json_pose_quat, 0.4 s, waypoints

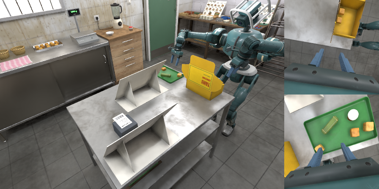R 485 -352 940, 25 -3 -97, -12 -99 0, 59. L 585 210 1098, 2 -24 -97, -100 4 -3, 50. Base. Camera 1543 588 1634, -46 -65 -60, -79 61 -6
{"right": {"position": [0.485, -0.352, 0.940], "rotation": [0.009, 0.990, -0.061, 0.126], "gripper": 0.059}, "left": {"position": [0.585, 0.210, 1.098], "rotation": [0.077, 0.685, -0.718, 0.094], "gripper": 0.050}, "base": [0.000, 0.000, 0.000]}

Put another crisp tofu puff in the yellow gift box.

{"right": {"position": [0.490, -0.456, 0.914], "rotation": [0.012, 0.990, -0.064, 0.126]}, "left": {"position": [0.584, 0.210, 1.097], "rotation": [0.074, 0.687, -0.716, 0.095]}}
